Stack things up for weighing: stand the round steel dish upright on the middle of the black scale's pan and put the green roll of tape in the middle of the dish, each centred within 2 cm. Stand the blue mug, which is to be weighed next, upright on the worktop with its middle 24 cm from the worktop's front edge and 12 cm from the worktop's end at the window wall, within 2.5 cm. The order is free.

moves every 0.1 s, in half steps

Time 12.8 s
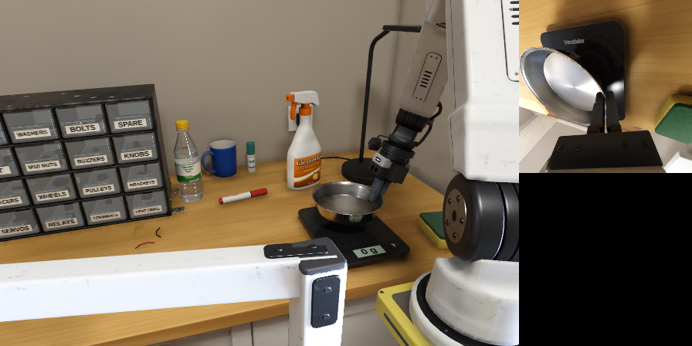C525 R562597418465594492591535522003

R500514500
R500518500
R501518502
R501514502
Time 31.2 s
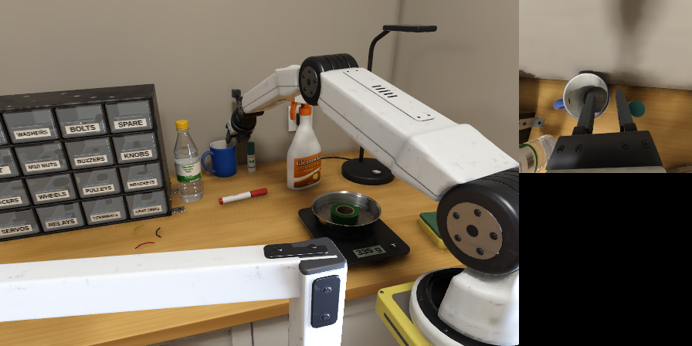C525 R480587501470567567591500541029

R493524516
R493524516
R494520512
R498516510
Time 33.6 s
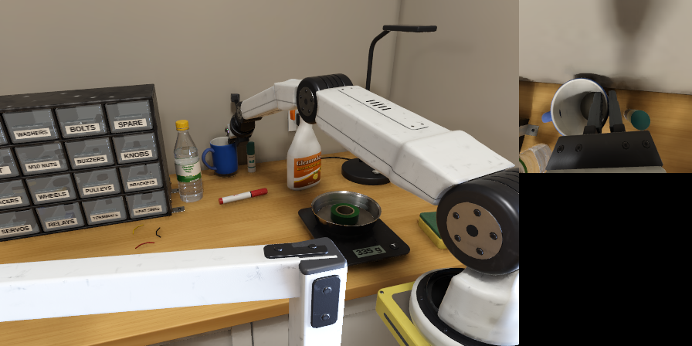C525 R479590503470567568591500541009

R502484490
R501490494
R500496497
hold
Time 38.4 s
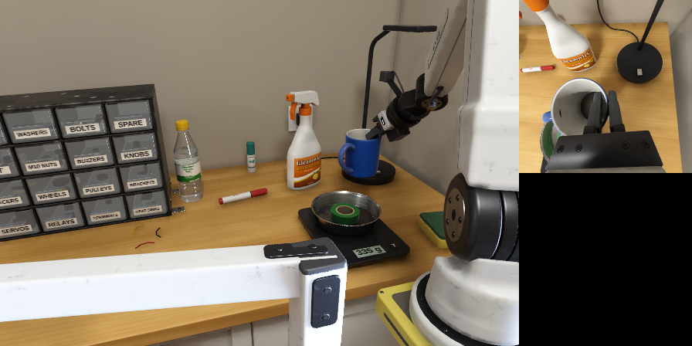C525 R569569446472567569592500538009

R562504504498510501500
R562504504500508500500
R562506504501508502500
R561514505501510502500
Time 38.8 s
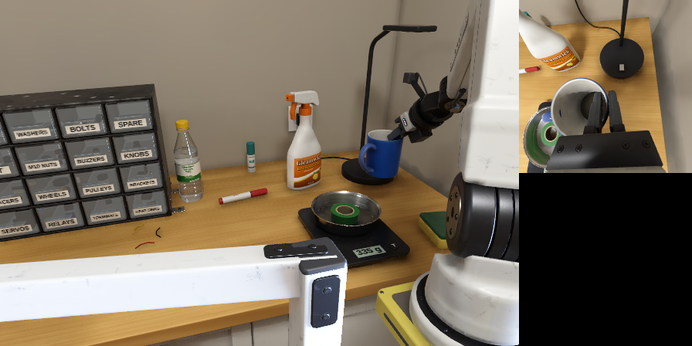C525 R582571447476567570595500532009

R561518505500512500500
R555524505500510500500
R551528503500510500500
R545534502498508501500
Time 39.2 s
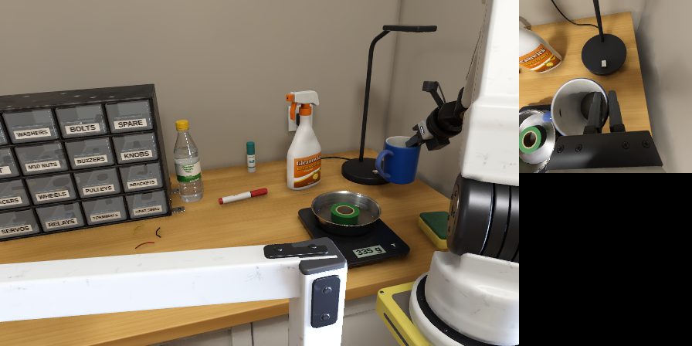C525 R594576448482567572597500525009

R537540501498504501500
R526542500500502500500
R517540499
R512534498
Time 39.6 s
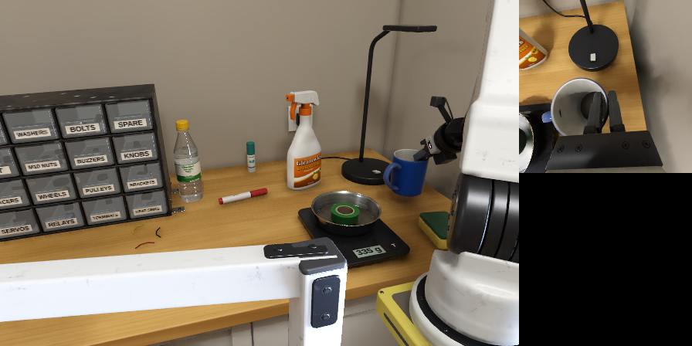C525 R599585448483567572597500523009

R507528499
R503518500
R502510499
R500504500
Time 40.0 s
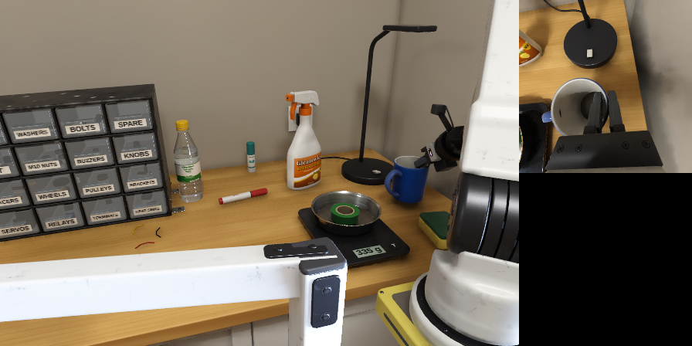C525 R600589448483567572597500523009

R500502500
hold
hold
R499500498
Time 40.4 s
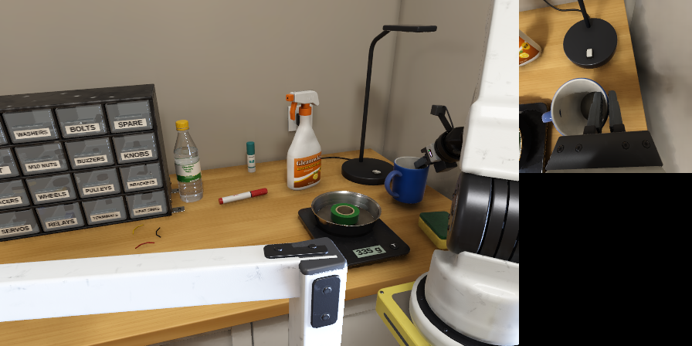C525 R600589448483567572597500523009

R499504498
R497510500
R498514501
R498514501
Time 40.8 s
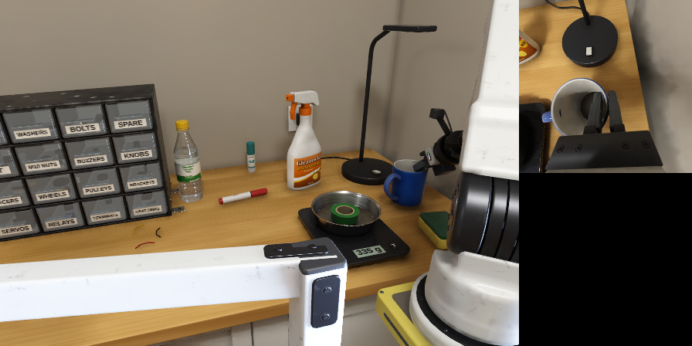C525 R599592448483567572597500523009

R500512500
R500508500
R500504500
hold
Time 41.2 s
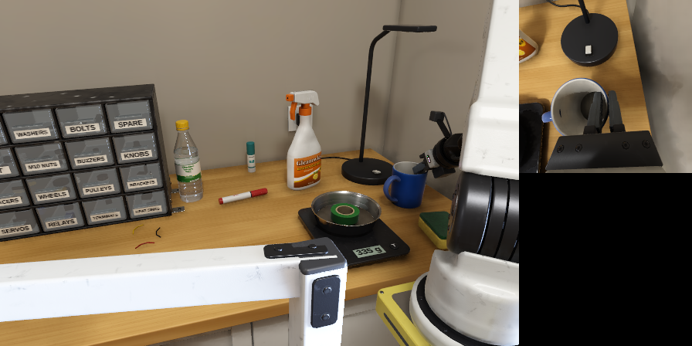C525 R599593448482567572597500523009

hold
R497504500502500499520
hold
hold
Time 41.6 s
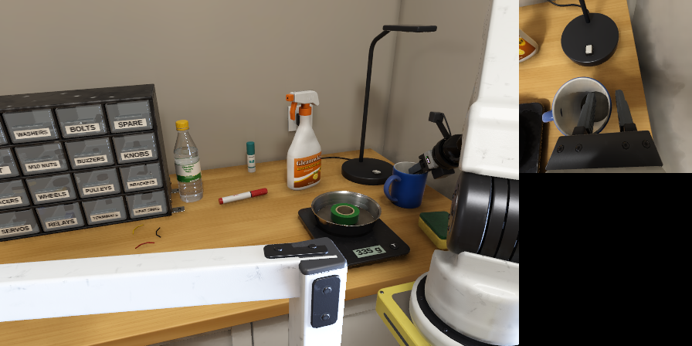C525 R599594448482567572597500524029

hold
hold
hold
R502498499
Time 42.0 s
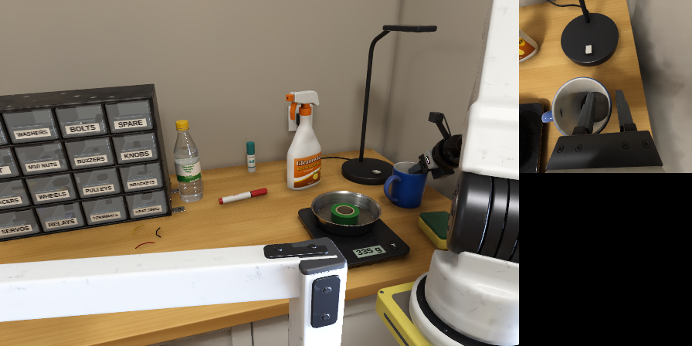C525 R599594448483567572597500524029

R502494496
R501486492
R501478489
R503470485
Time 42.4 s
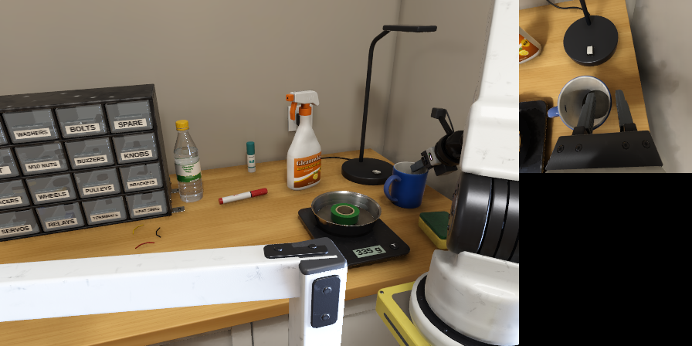C525 R599590446483567572597500523029

R505466481
R505460478
R505458478498500501507
R504456476
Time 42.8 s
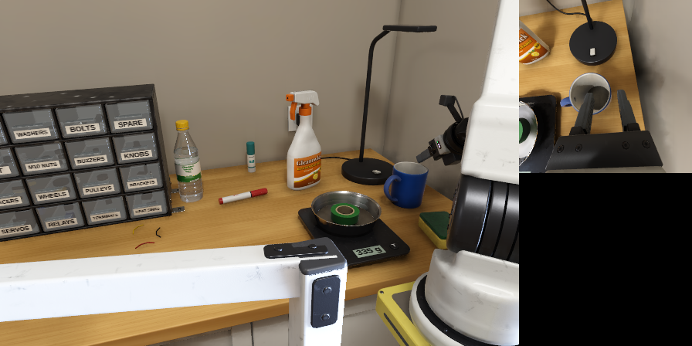C525 R600582442483567572597500523034

R501456476500500500517
R498456478
R495460481500500500512
R495468484
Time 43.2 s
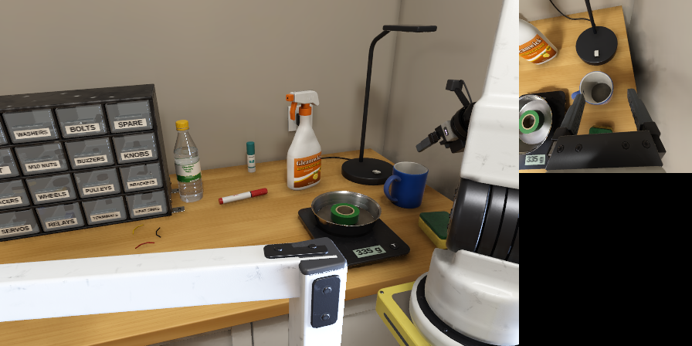C525 R600572437483567572597500523063

R496476488500500500505
R495484494
R497490497
R499496498
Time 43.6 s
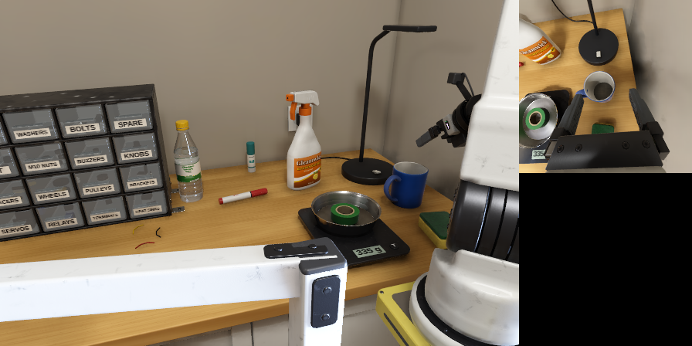C525 R599569436483567572597500523068

hold
hold
hold
hold
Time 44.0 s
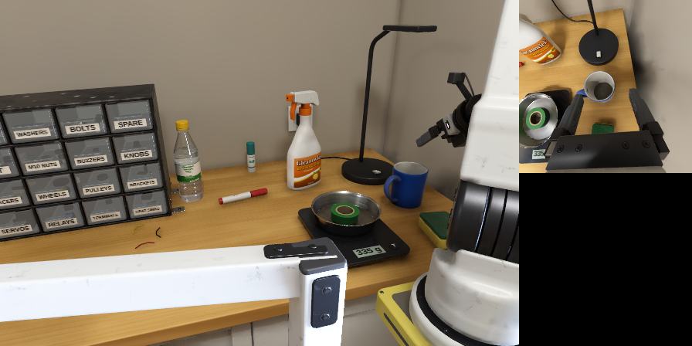C525 R599569436483567572597500523068

hold
hold
hold
hold
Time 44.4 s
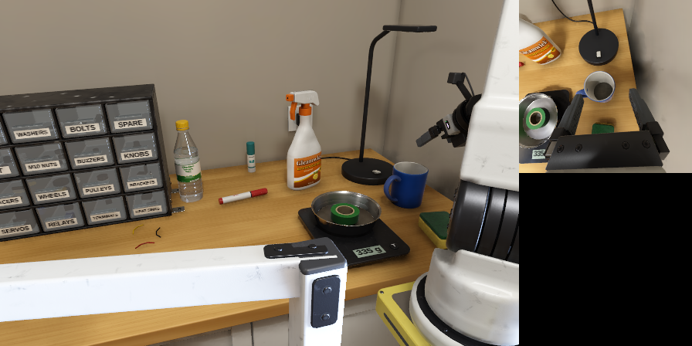C525 R599569436483567572597500523068

hold
hold
hold
hold
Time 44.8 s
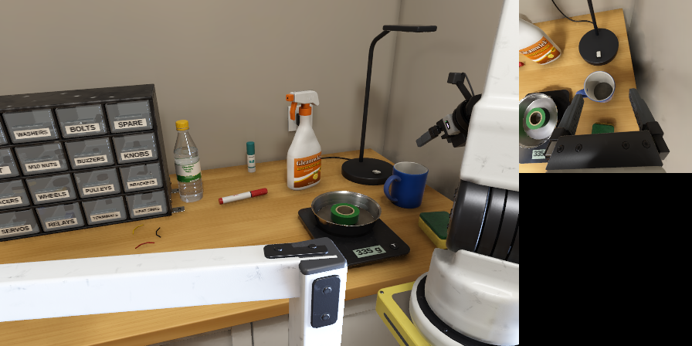C525 R599569436483567572597500523068

hold
hold
hold
hold
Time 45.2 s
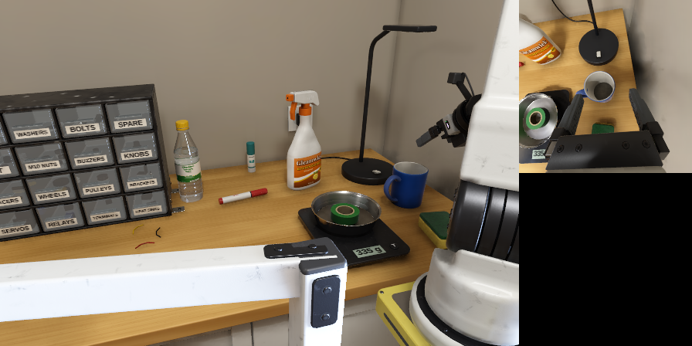C525 R599569436483567572597500523068

done
